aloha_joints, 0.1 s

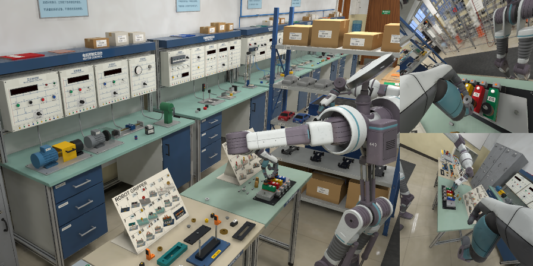R joints 108 74 -96 97 125 -72 -62, 598 -401 384, 0 0 -100, 17 99 0, 22, tips 24 29 133, 25 88 135, 9 54 92. L joints 84 55 -99 106 112 -56 -73, 513 161 113, -1 0 -100, 35 94 0, 11, tips 23 -35 153, 24 -78 154, 9 -55 87. Torso joints 558. Base. Camera -1105 1653 1169, 81 -49 -34, -52 -86 0
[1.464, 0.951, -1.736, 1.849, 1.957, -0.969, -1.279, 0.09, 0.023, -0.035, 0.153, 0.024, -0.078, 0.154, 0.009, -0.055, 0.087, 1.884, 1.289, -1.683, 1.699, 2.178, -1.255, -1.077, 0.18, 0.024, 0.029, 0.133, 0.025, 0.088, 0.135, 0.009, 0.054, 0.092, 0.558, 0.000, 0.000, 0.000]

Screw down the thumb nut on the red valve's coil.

[1.463, 0.951, -1.736, 1.848, 1.957, -0.969, -1.279, 0.00, 0.021, -0.051, 0.149, 0.027, -0.062, 0.150, 0.009, -0.055, 0.087, 1.884, 1.289, -1.683, 1.699, 2.178, -1.255, -1.077, 0.18, 0.025, 0.029, 0.133, 0.025, 0.088, 0.135, 0.009, 0.054, 0.092, 0.558, 0.000, 0.000, -0.001]
